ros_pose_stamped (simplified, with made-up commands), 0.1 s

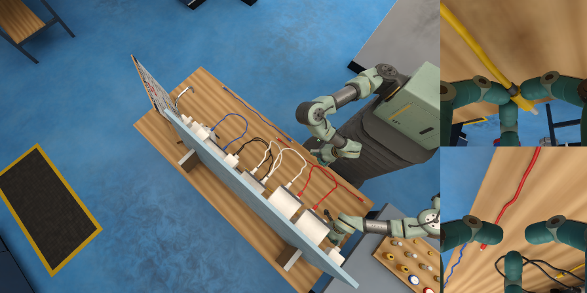R 336 -180 120, 6 -30 -95, 100 0 7, 24, tips 0 -20 132, 18 10 132, -17 10 132. L 611 127 45, 17 21 -96, -99 -1 -17, 8, tips 0 15 132, 8 -7 132, -5 -9 131. Base. Camera 910 -278 1301, -20 -26 -94, -69 72 -5
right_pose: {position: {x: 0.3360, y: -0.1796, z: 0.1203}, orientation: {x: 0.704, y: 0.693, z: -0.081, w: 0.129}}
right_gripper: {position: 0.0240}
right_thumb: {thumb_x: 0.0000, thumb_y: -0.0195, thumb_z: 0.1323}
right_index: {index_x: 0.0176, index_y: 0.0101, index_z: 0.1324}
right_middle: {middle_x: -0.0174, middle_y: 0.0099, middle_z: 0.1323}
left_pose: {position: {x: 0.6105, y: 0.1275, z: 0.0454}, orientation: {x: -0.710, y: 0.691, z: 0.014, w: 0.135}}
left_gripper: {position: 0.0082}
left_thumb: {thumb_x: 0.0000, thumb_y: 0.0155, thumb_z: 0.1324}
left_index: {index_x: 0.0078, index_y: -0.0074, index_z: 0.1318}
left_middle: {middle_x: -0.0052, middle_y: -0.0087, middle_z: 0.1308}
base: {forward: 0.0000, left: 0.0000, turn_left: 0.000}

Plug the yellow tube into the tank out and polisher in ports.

right_pose: {position: {x: 0.3361, y: -0.1798, z: 0.1202}, orientation: {x: 0.704, y: 0.693, z: -0.082, w: 0.130}}
right_thumb: {thumb_x: 0.0000, thumb_y: -0.0194, thumb_z: 0.1322}
right_index: {index_x: 0.0175, index_y: 0.0104, index_z: 0.1325}
right_middle: {middle_x: -0.0173, middle_y: 0.0099, middle_z: 0.1323}
left_pose: {position: {x: 0.6105, y: 0.1275, z: 0.0453}, orientation: {x: -0.710, y: 0.691, z: 0.014, w: 0.135}}
left_gripper: {position: 0.0000}
left_thumb: {thumb_x: 0.0000, thumb_y: 0.0050, thumb_z: 0.1268}
left_index: {index_x: -0.0021, index_y: 0.0009, index_z: 0.1233}
left_middle: {middle_x: 0.0017, middle_y: 0.0007, middle_z: 0.1233}
base: {forward: 0.0000, left: 0.0001, turn_left: 0.000}
